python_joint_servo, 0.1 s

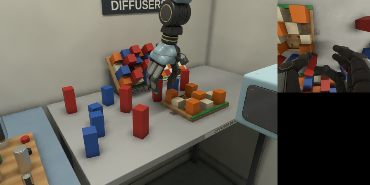R joints 5 36 6 126 -3 9 -86, 621 13 981, 17 5 -98, 2 100 5, 65, tips 0 -49 175, 30 37 178, 0 38 178, -30 -17 149. Torso joints 655. Base. Camera 22 512 1286, 77 -50 -40, -55 -83 -2
arm.servo_j([0.089, 0.622, 0.102, 2.197, -0.053, 0.152, -1.509])
arm.gripper.move(0.065)
arm.move_thumb(0.000, -0.049, 0.175)
arm.move_index(0.030, 0.037, 0.178)
arm.move_middle(0.000, 0.038, 0.178)
arm.move_ring(-0.030, -0.017, 0.149)
torso.move(0.655)
base.move(0.000, 0.000, 0.000)

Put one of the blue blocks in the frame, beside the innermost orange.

arm.servo_j([-0.055, 0.622, 0.054, 2.191, -0.033, 0.164, -1.393])
arm.gripper.move(0.064)
arm.move_thumb(0.000, -0.050, 0.176)
arm.move_index(0.030, 0.036, 0.178)
arm.move_ring(-0.030, -0.018, 0.149)
